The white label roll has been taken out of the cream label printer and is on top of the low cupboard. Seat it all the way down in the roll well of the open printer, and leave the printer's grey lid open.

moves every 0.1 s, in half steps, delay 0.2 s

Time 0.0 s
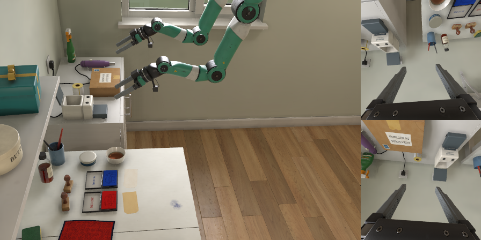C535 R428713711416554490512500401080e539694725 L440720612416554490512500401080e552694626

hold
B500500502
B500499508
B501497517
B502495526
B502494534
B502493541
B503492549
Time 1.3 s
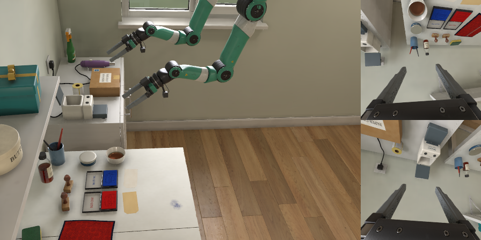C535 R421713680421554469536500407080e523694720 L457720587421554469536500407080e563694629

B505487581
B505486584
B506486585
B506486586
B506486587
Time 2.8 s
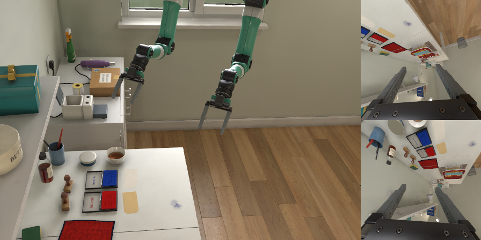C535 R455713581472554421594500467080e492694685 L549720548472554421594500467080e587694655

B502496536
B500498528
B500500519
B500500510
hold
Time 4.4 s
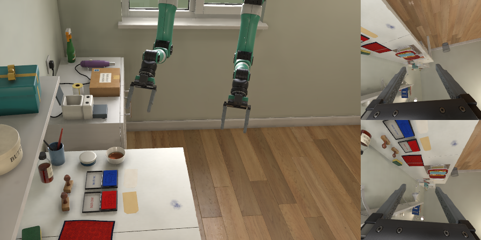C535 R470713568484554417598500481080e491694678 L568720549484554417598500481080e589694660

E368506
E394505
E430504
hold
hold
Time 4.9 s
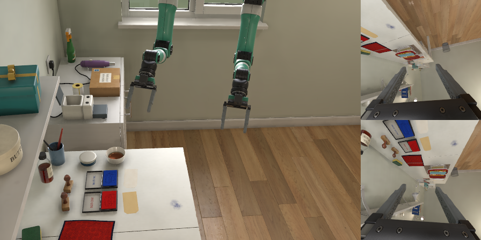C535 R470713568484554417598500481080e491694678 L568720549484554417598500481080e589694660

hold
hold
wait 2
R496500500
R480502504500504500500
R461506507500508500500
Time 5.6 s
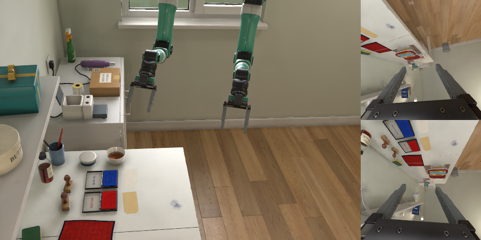C535 R470713568484554417598500481080e491694678 L568720549484554417598500481080e589694660

R441508511502512500500
R429510513502516500500
R421510513504518500500
R415514516504520500500
R408514519506520497500
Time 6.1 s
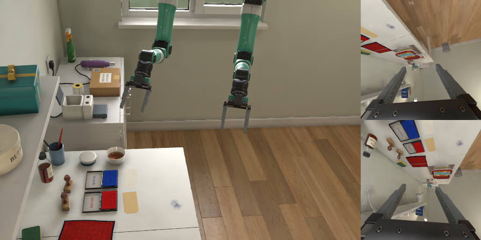C535 R460715570479554419597500474080e489694678 L568720549484554417598500481080e589694660

R400518524506522497500
R393522531508524497500
R387526536508524497500
R382528540510526497500
R378532545511526495500
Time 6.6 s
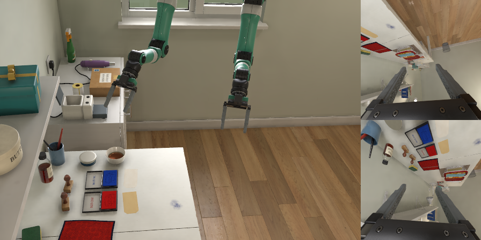C535 R441718575468558425592500461080e484692676 L568720549484554417598500481080e589694660

R377532549511528495500
R378534555511528495500
R378536561513528492500
R379540567513528490500
R380542575515528490500
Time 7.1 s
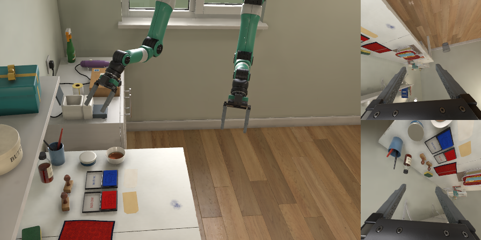C535 R417725584458564436583500445080e475689674 L568720549484554417598500481080e589694660

R383544582515530488500
R388542590515530488500
R393540595514530486500
R399540601514528486500
R403540602514528484500
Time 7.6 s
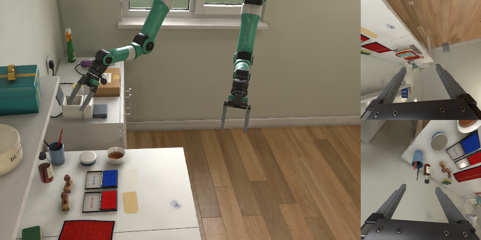C535 R393733600452573452571500429080e464684672 L568720549484554417598500481080e589694660

R412538607514528484500
R420538610514528484500
R431534613512526482500
R439530612512526482500
R449522611512524482500
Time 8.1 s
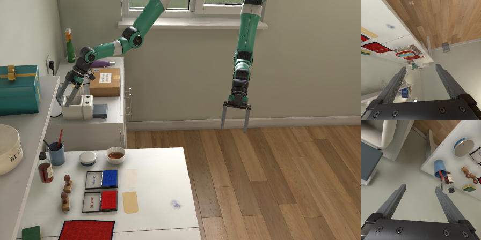C535 R374742621453582468556500417080e451677674 L568720549484554417598500481080e589694660

R457518610512524482500
R466516607510522483500
R474514602508522483500
R481512595508520483500
R487512592506518483500
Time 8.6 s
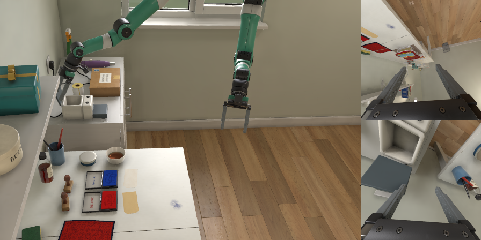C535 R364746643460590481542500409080e440668679 L568720549484554417598500481080e589694660

R492510584506516485500
R497506575505514487500e462452521
R500502550505510491500e473462513
R501500526e483474506
R503500508502502498500
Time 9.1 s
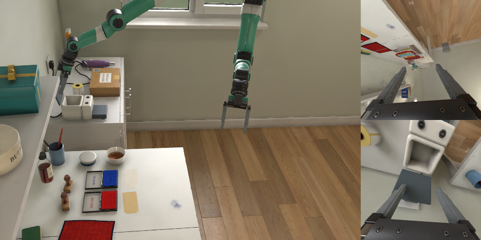C535 R362748660468594489531500405080e432659683 L568720549484554417598500481080e589694660

hold
R500500500
hold
hold
hold
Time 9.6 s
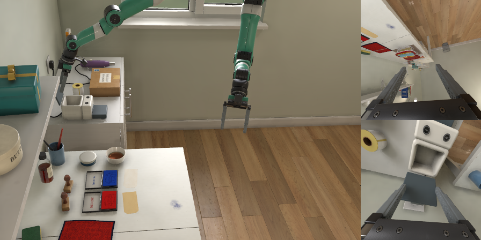C535 R362748662469595491529500404080e431657683 L568720549484554417598500481080e589694660

R505512507500502500500e507516505
R508524517e507518509
R513536529500506500500e510524515
R512540535498506502500e517534520
R513542541498508502500e523546523
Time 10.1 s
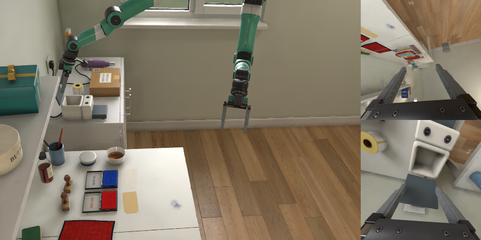C535 R363751664469595491528500404080e432660684 L568720549484554417598500481080e589694660

R514542547498508502500
R514540553500510502500
R517538560500512502500
R514534567500514504500
R509530575499516506500
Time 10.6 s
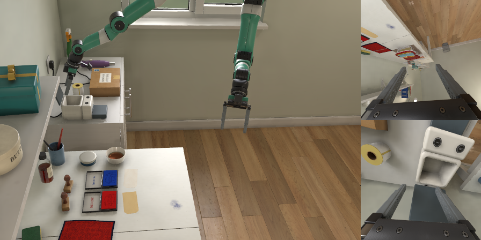C535 R366759672467594492523500403080e436667688 L568720549484554417598500481080e589694660

R500526581499518510500
R496522585499520512500
R496520585500520514500
R498518581500518516500
R499518575500516518500
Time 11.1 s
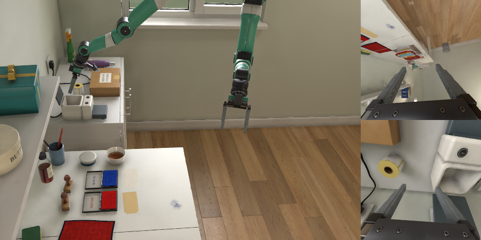C535 R367764688462592496511500401080e443676696 L568720549484554417598500481080e589694660

R502516568500516518500
R501512562500514520500
R503510558500514520500
R500506550501512522500
R499504544501510522500
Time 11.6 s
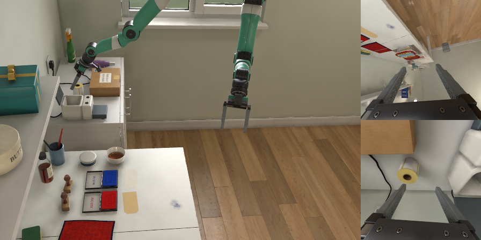C535 R367768704449586501499500400080e452684703 L568720549484554417598500481080e589694660

R499500538500508520500
R500500532500508518500
R500498520
R501500510501504508500
hold
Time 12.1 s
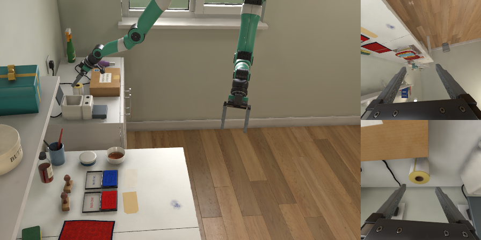C535 R367768711438579504493499400080e457688705 L568720550484554417598500481080e589694660

hold
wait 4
L500502500
R500502500
R500504500e500504500 L500504500
R500506500e500506500 L500506500
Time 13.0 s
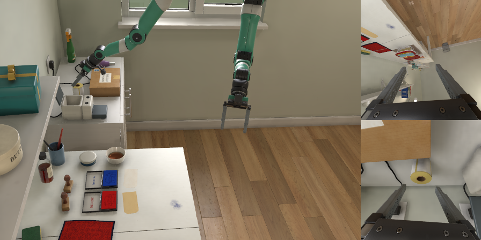C535 R367768712437578505492500400080e458688705 L568720549484554417598500481080e589694660

R500506500e502510500 L500506500
R500506500e502508500 L500506500
R500508500e500508500 L500508500
R500510500e500510500 L500508500
R500510500e500510500 L500510500
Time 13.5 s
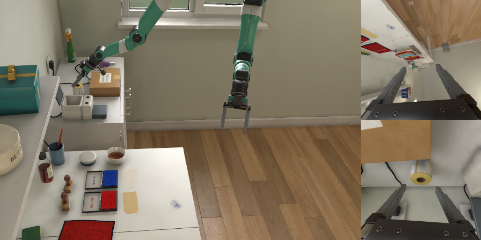C535 R367769712437578505492500400080e458689705 L568721550484554417598500481080e589695660

R500510500e500512500 L500510500
R500510500e500512500 L500512500
R500512500e500512500 L500512500
R500512500e500512500 L500512500
R500514500e500514500 L500512500
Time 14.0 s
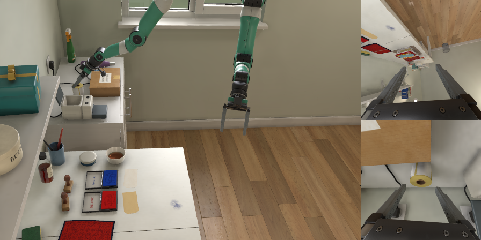C535 R367771712437578505492500400080e458692705 L568724549484554417598500481080e589698660

R500514500e500514500 L500514500
R500514500e500514500 L500514500
R500514500e500514500 L500514500
R500514500e500514500 L500514500
R500514500e500514500 L500514500
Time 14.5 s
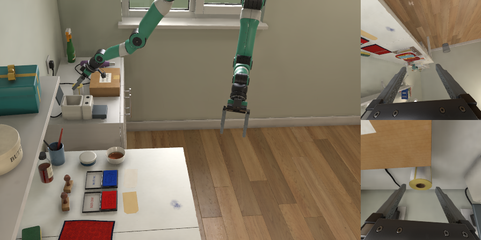C535 R367774712437578505492500400080e458694705 L568726549484554417598500481080e589701660

R500514500e500514500 L500514500
R500514500e500514500 L500514500
R500514500e500514500 L500514500
R500514500e500514500 L500514500
R500512500e500514500 L500514500
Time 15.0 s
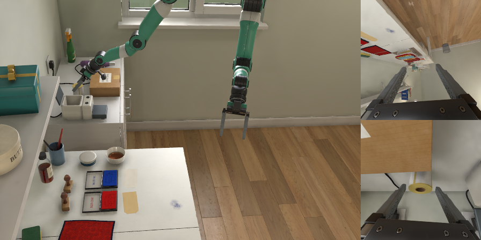C535 R367777712437578505492500400080e458697705 L568729549484554417598500481080e589703660

R500512500e500512500 L500512500
R500512500e500512500 L500512500
R500512500e500512500 L500510500
R500510500e500510500 L500510500
R500510500e500510500 L500510500
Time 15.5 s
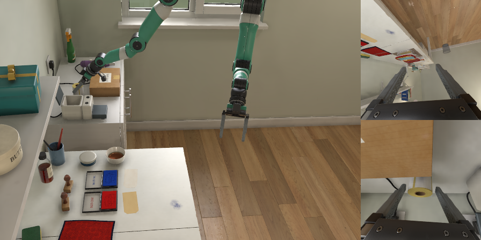C535 R367779712437578505492500400080e458700705 L568732550484554417598500481080e589706660

R500508500e500508500 L500510500
R500508500e500508500 L500508500
R500506500e500506500 L500506500
R500506500e500506500 L500506500
R500506500e500506500
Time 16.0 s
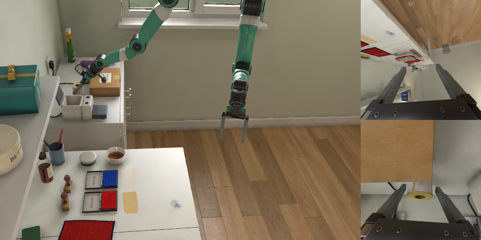C535 R367781712437578505492500400080e458701705 L568733550484554417598500481080e589707660

L500504500
hold
hold
hold
R500502500500500500494
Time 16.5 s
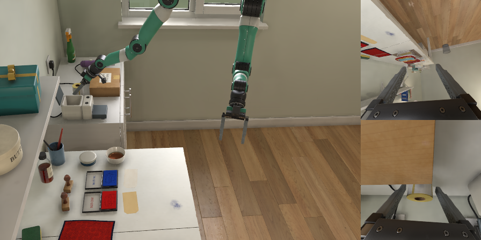C535 R367782712437578505492500400080e458702705 L568734550484554417598500481080e589708660

hold
hold
R500500500500500500494
hold
R500500500500500500494
hold
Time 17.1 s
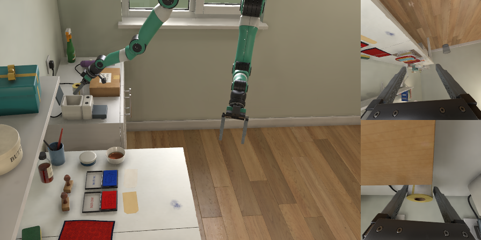C535 R367782712437578505492500400068e458702705 L568734550484554417598500481080e589708660

R500500500500500500494
hold
R500500500500500500494
hold
R500500500500500500494
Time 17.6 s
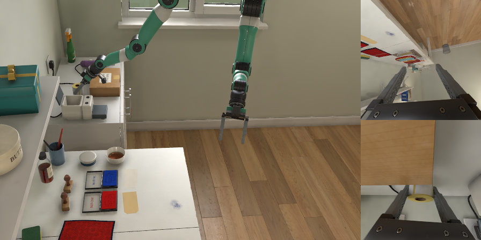C535 R367782712437578505492500400059e458702705 L568734550484554417598500481080e589708660

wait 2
R500488500
R502478498
R502468498504496500500
R502464496506492501500
R501464494510486501500
R503466490514482502500
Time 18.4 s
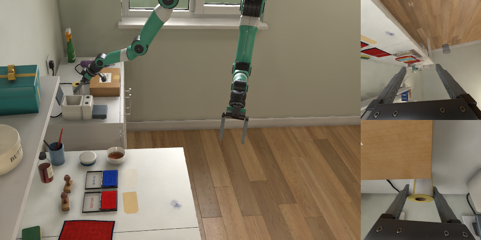C535 R367778711437578505494501400059e461704705 L568734549484554417598500481080e589708660

R503470488520474502500
R502472486527468503500
R504474483530464502500
R506476481532462502500
R510478479532462502500
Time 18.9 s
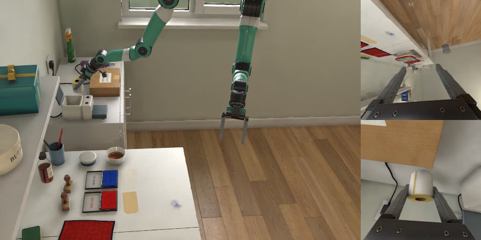C535 R368772709436576505509514401059e465706704 L568734550484554417598500481080e589708660

R514478478533462504500
R517480476533462504500
R519480474533462504500
R519480472535462504500
R521482473535462504500
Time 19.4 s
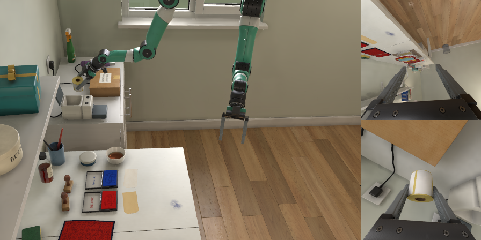C535 R371768704433574504536538415059e472708702 L568734550484554417598500481080e589708660

R523484473535464504500
R523486475535464504500
R523490477534464502500
R524490479534464502500
R524494483535464504500
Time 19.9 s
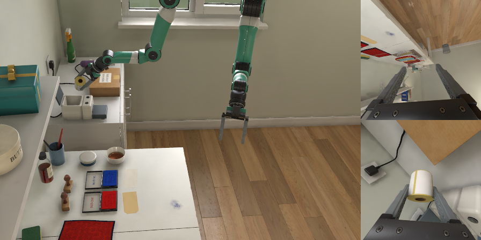C535 R375765699430571504552556435059e477710701 L568734550484554417598500481080e589708660

R526494483535464504500
R528496485537464504500
R533496486537464504500
R535496488537464504500
R535496490537466504500
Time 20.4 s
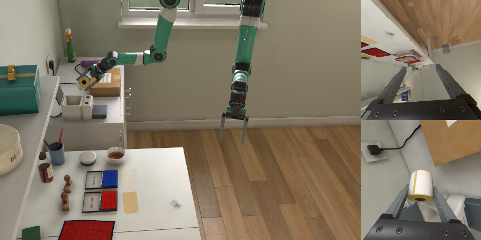C535 R381763696427569504565570470059e485711701 L568734550484554417598500481080e589708660

R535496490537466504500
R535498492537466504500
R533498492537466504500
R532498494537466504500
R530500494537466504500
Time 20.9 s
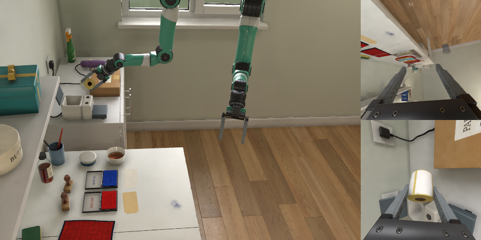C535 R388763694425566503566575505059e494712702 L568734550484554417598500481080e589708660

R530502496539466503500
R530504496539466503500
R530504498539468503500
R530506498538468501500
R530506500538468499500
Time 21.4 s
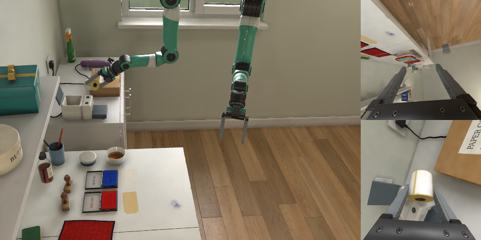C535 R394763693423563503559570539059e501712704 L568734550484554417598500481080e589708660

R530508500538468499500
R526508501538468499500
R524508501538466499500
R522508501538466499500
R522510501538468499500
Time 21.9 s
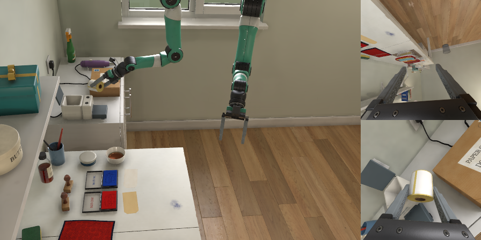C535 R400765693422563502547555569059e506711705 L568734550484554417598500481080e589708660

R522512501538468499500
R518512502538468499500
R514512502538468499500
R512512503538468499500
R508514503536468500500
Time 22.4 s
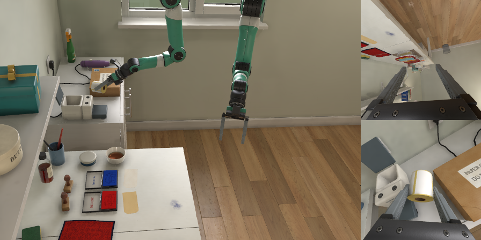C535 R404767693422563501528533590059e509711706 L568734550484554417598500481080e589708660

R508516503536468500500
R506518501534470500500
R506520501530474500500
R504520502524480501500
R502522502518484500500
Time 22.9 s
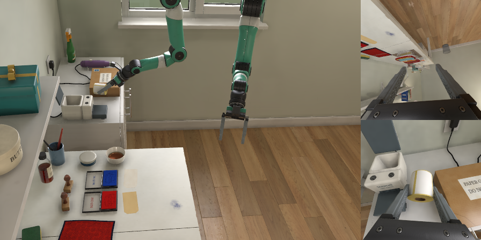C535 R406770694422563500508510599059e510711706 L568734550484554417598500481080e589708660

R502520502514488500500
R502522502
R502520502
R500522502
R500520500
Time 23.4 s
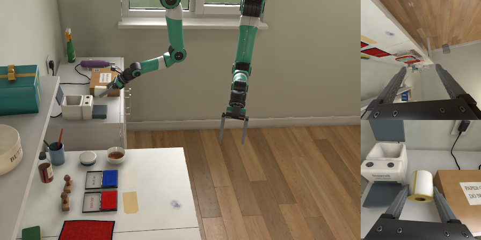C535 R406775694422563500500500600059e509711705 L568734550484554417598500481080e589708660

R500522500
R500522500
R500522498
R500520498
R502516498
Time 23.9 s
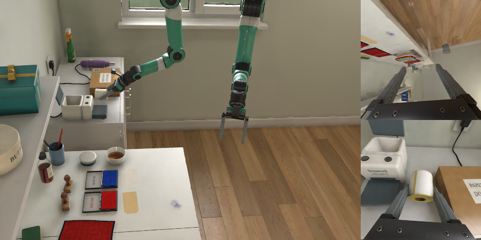C535 R406779694422563500500500600059e507711705 L568734550484554417598500481080e589708660

hold
hold
R500500500
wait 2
R498502500
R498506500
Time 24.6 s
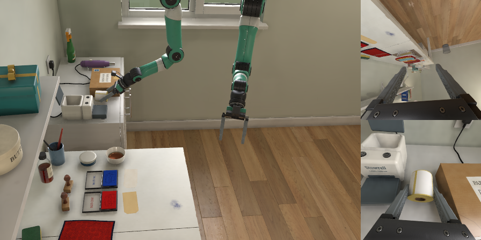C535 R406781694422563500500500600059e506711705 L568734550484554417598500481080e589708660

R498510500
R500512500
R500512500
R500510500
R500508500
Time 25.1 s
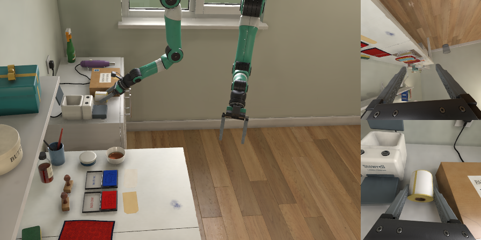C535 R406783694422563500500500600059e505712704 L568734550484554417598500481080e589708660

R500506500
R500506500
R500506500
hold
R500504500
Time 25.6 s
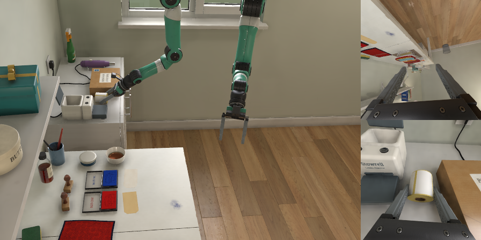C535 R406785694422563500500500600059e504712704 L568734550484554417598500481080e589708660

R500504500
R500506500
R500500500
hold
hold
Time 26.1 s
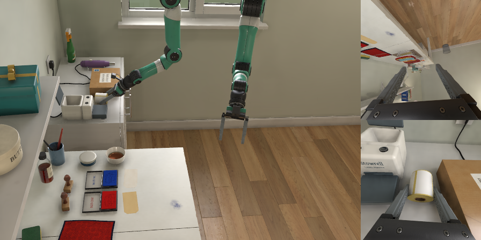C535 R406785694422563500500500600059e504712704 L568734550484554417598500481080e589708660

hold
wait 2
R500500500500500500514
R500500500500500500504
hold
hold
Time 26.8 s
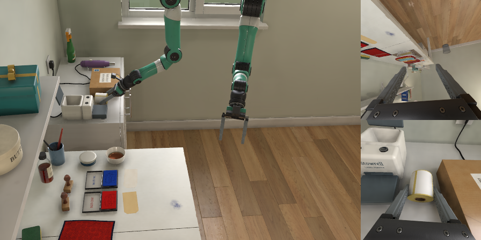C535 R406785694422563500500500600070e504712704 L568734550484554417598500481080e589708660

hold
hold
R500500500500500500507
hold
hold
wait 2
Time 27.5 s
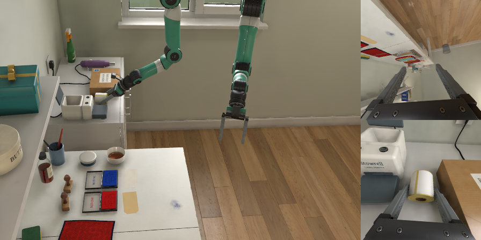C535 R406785694422563500500500600070e504712704 L568734550484554417598500481080e589708660

hold
R500498500 L500498500
R500490500e500490500 L500490500e500490500
R500476500e500476500 L500476500e500476500
R500458500e502460500 L500458500e500460500
R500442500e506450501 L500442500e500450498
R500436500e506446501 L500438500e500446498
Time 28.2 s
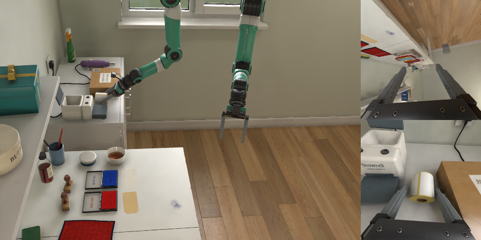C535 R406783694422563500500500600070e504711704 L568732550484554417598500481080e589707660

R500436500e506444501 L500438500e500444498
R500442500e502444500 L500442500e500444500
R500444500e500444500 L500444500e500444500
R500444500e500444500 L500444500e500444500
R500444500e500444500 L500444500e500444500
